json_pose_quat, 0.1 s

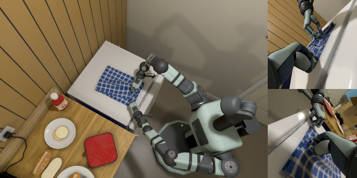R 364 -447 35, 1 1 -100, 74 67 1, 0, tips 15 42 100, 18 53 105, 3 52 104, -11 49 102. L 428 -344 11, 8 -48 -88, -15 86 -48, 0, tips 18 -37 68, 16 -34 102, 5 -37 62, -8 -34 56. Camera 609 90 1417, -15 -36 -92, -96 28 5
{"right": {"position": [0.364, -0.447, 0.035], "rotation": [0.004, 0.407, 0.913, 0.006], "gripper": 0.000, "thumb": [0.015, 0.042, 0.100], "index": [0.018, 0.053, 0.105], "middle": [0.003, 0.052, 0.104], "ring": [-0.011, 0.049, 0.102]}, "left": {"position": [0.428, -0.344, 0.011], "rotation": [0.020, -0.084, 0.965, -0.248], "gripper": 0.000, "thumb": [0.018, -0.037, 0.068], "index": [0.016, -0.034, 0.102], "middle": [0.005, -0.037, 0.062], "ring": [-0.008, -0.034, 0.056]}}

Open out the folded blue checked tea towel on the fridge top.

{"right": {"position": [0.363, -0.437, 0.064], "rotation": [0.002, 0.415, 0.910, 0.002], "thumb": [0.015, 0.054, 0.093], "index": [0.017, 0.037, 0.099], "middle": [0.004, 0.045, 0.102], "ring": [-0.011, 0.047, 0.102]}, "left": {"position": [0.429, -0.341, 0.005], "rotation": [0.020, -0.084, 0.966, -0.243], "index": [0.017, -0.029, 0.100]}}
